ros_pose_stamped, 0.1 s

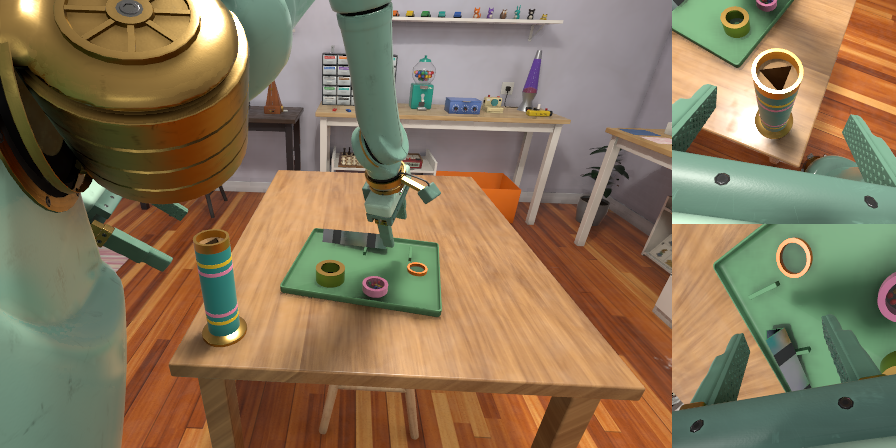R 420 -595 854, 26 -35 -90, -63 65 -43, 64. L 333 -200 944, -5 -74 -67, -98 15 -10, 110. Camera -165 -269 1192, 84 -29 -45, -32 -95 2
right_pose: {position: {x: 0.4199, y: -0.5955, z: 0.8540}, orientation: {x: -0.362, y: 0.905, z: -0.215, w: 0.060}}
right_gripper: {position: 0.0640}
left_pose: {position: {x: 0.3328, y: -0.2000, z: 0.9443}, orientation: {x: 0.579, y: -0.707, z: 0.298, w: 0.278}}
left_gripper: {position: 0.1100}

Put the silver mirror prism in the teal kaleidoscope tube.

right_pose: {position: {x: 0.4405, y: -0.5878, z: 0.8452}, orientation: {x: -0.389, y: 0.889, z: -0.232, w: 0.067}}
right_gripper: {position: 0.0610}
left_pose: {position: {x: 0.3332, y: -0.2118, z: 0.9443}, orientation: {x: 0.614, y: -0.661, z: 0.318, w: 0.293}}
